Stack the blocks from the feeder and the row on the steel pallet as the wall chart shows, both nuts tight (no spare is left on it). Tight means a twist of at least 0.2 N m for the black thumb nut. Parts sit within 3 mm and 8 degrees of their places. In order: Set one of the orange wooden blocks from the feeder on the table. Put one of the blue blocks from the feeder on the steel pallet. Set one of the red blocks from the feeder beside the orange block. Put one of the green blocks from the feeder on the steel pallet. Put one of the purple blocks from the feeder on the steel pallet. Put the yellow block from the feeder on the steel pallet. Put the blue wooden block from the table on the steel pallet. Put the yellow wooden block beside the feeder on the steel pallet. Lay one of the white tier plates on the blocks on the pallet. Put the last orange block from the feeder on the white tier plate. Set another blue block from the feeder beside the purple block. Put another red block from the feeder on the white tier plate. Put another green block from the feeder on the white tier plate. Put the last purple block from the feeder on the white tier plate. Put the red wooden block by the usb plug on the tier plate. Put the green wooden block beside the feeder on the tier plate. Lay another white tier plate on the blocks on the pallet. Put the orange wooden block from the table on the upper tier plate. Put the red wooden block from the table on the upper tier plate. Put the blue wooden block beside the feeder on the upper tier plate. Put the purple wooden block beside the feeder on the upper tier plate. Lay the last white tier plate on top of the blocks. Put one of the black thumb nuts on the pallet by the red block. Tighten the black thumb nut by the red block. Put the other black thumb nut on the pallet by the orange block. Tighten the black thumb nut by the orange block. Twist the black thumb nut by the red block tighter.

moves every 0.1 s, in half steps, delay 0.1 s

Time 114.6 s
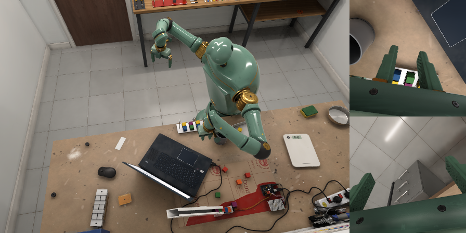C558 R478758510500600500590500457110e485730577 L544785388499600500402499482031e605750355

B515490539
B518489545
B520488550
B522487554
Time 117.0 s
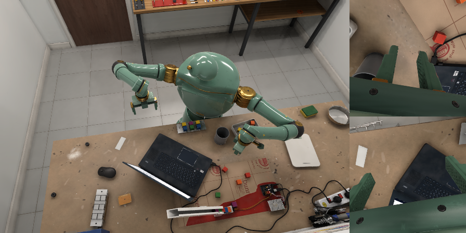C558 R458758417500600500596500528110e419730471 L588785370499600499438499421031e656750386

B517467577
B517468575
B516469571
B514472562
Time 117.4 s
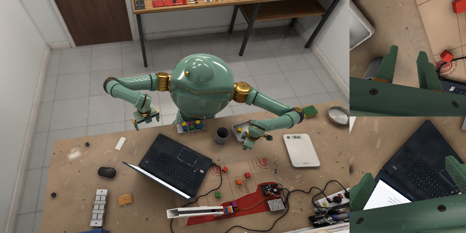C558 R463758394500600500587500549110e413730439 L600785377499600499457499410031e663750408

B512477553
B509483540
B506488527
B503493514
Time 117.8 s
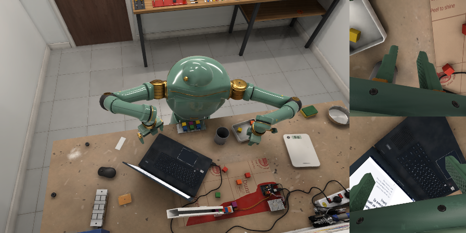C558 R469758379500600500579500562110e413730415 L608785383500600499472499404031e665750424

B500496509
B498493516
B498486530
B498479543
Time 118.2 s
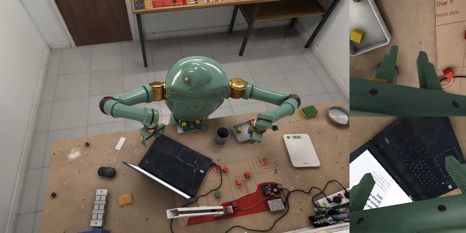C558 R472758376500600500576500565110e414730409 L610785387500600499477499403031e665750430

B497474554
B497469563
B497466570
B497464574
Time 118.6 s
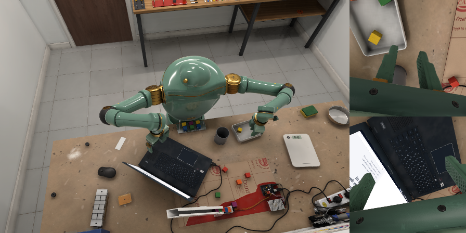C558 R480758368500600500565500576110e417730392 L614785400500600499492499400031e662750451

B497463576
B497465574
B497467569
B497470561
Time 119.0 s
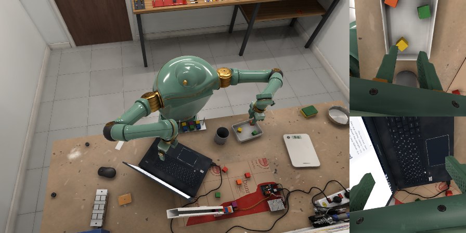C558 R492758360500600500547500588110e426730370 L617785421500600499514499401031e652750481

B497474553
B498480541
B499487528
B499494513
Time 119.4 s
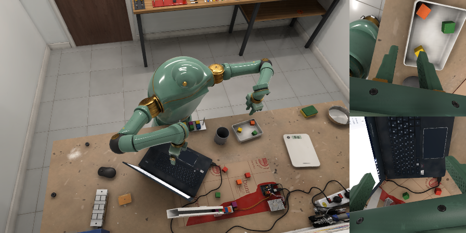C558 R502758356500600500532500595110e435730355 L616785435500600499529499404031e641750500

hold
hold
hold
hold
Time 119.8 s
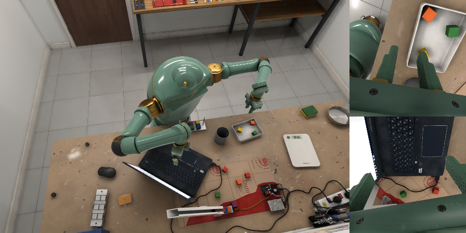C558 R504758355500600500530500595110e437730353 L615785438500600499531499405031e639750503

hold
R491476491500506500468
R482452478500512500500
R466448452500518500500
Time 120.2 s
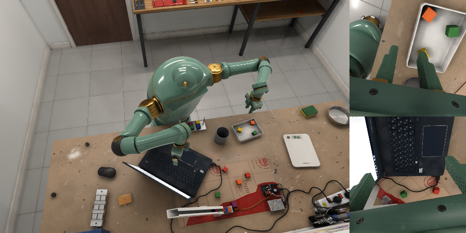C558 R503756355500600500531500595108e437729354 L615785437500600499531499405031e639751503

R451456429500524500500
R439468412500528500500
R434476407499528502500
R433484405497530501500
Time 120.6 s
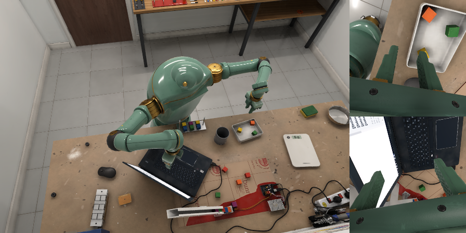C558 R494747341501600501546499589078e432724358 L615785437500600499531499405031e640750503

R430490403497530501500
R423498408499528502500
R417502414499528502500
R415508424497528501500
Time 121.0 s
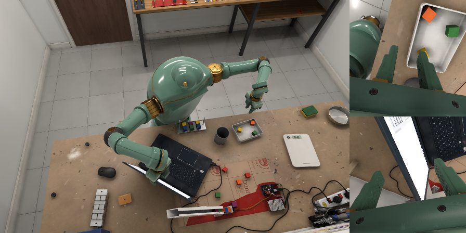C558 R480745321500600501564499577078e429722360 L615785437500600499531499405031e640750503

R409514431497530501500
R402522440499530502500
R398528449498528504500
R397538460498528504500
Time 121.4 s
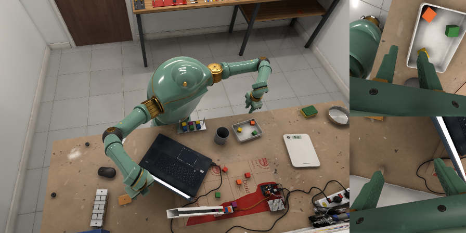C558 R461747306501600501579499561078e427724361 L615785437500600499531499405031e640750503

R393546467497530501500
R397550478499530502500
R397552487499528502500
R400554495499528502500
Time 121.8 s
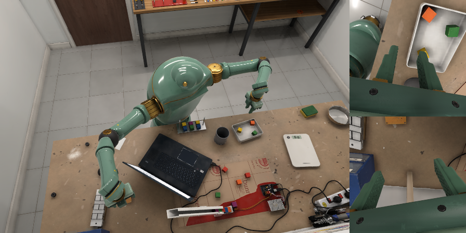C558 R439756298500600501590499543078e421730362 L615785437500600499531499405031e640751503

R397556500499528502500
R398558503500528500500
R403558503500528500500
R409564504499530502500
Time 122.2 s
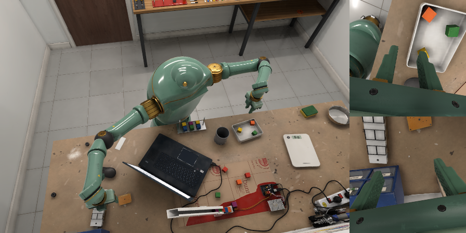C558 R418768298501600500597499524078e412739365 L615785437500600499531499405031e640750503

R418570504499528502500
R437576502499524502500
R455578500500518500500
R478564500
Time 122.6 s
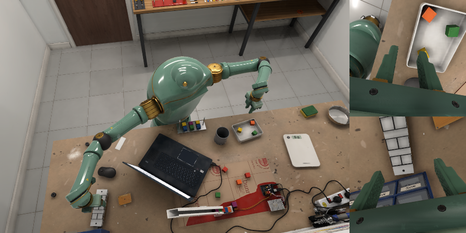C558 R401784298500600500600500504078e408747367 L615785437500600499531499405031e640750503

R493548501
R500524500499500502500
hold
hold
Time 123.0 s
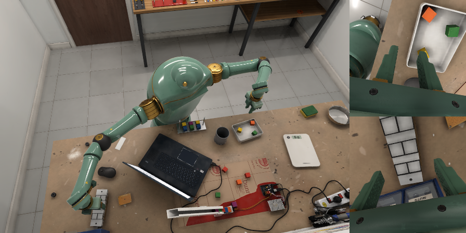C558 R398794298500600501600500500078e406751368 L615785437500600499531499405031e640750503

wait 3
R500500500
hold
hold
R502498501
hold
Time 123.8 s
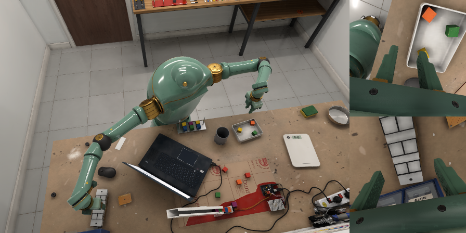C558 R398794298500600501600500500078e406751368 L615785437500600499531499405031e640750503

R499502502
R495516506
R491534509500502500500
R492546507
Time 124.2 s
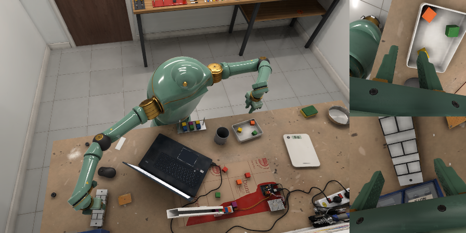C558 R398796298500600501600500500078e405752369 L615785437500600499531499405031e640750503

R495550506
R498550504498500499500
R499546502
R500538500
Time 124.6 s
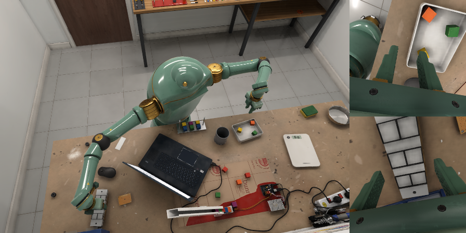C558 R397806299500600500600500500078e403756371 L615785437500600499531499405031e640750503

R500526500
R499512502
R499502502
hold
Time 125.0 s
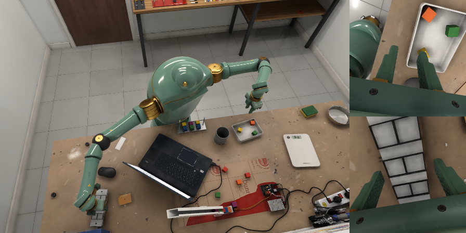C558 R397812299500600500600500499078e403757371 L615785437500600499531499405031e640750503

R500498500500500500460
R500500500500500500460
R500500500500500500460
R499500502500500500490
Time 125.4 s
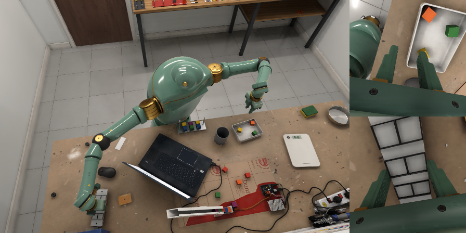C558 R397812299500600500600500499057e403757371 L615785437500600499531499405031e640750503

R499496502500500500490
R501474503500500500490
R502452501
R502442501
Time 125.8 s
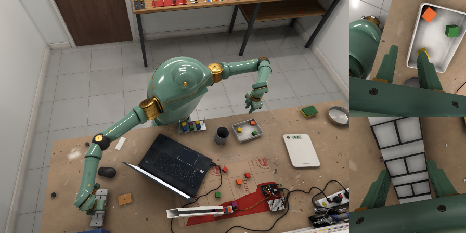C558 R397811299500600500600500499057e403757372 L615785437500600499531499405031e640751503

R502448501
R499468502
R499488502
hold
